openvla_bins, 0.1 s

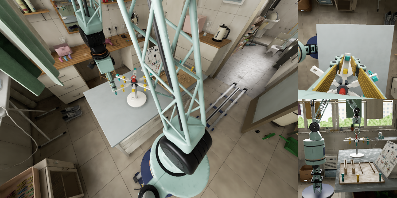R -267 -97 741, 0 61 79, -52 -68 52, 31. Base. Camera 1643, 0 -61 -79

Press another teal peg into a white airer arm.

136 114 117 128 128 128 45 128 128 128
